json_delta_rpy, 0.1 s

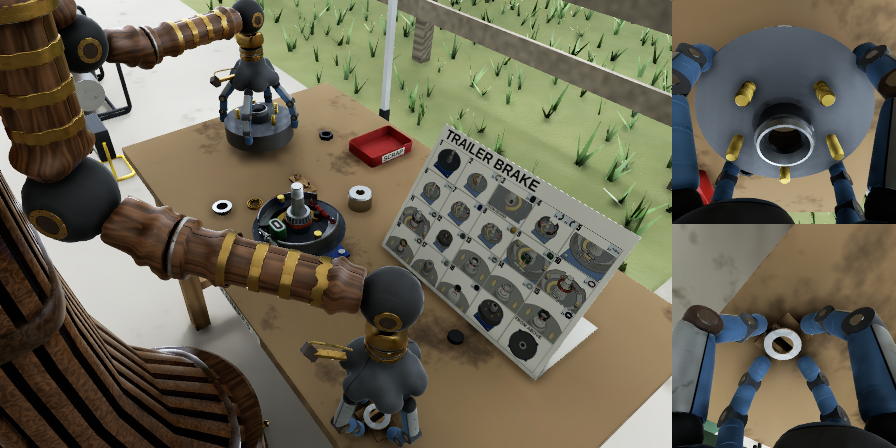R 323 -505 23, -1 -1 -100, 100 -1 -1, 58, tips 0 -39 179, 39 0 179, 0 38 179, -39 0 179. L 594 338 79, 1 0 -100, -70 72 0, 182, tips 0 102 180, 100 0 180, 0 -99 179, -100 0 179. Base. Camera 22 -794 797, 45 60 -66, 80 -59 0

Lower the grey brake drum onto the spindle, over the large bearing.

{"left": {"position": {"x": -0.1, "y": 0.5, "z": 0.6}, "rotation": {"roll": -0.2, "pitch": 0.1, "yaw": 0.0}, "grip": 0.85}}
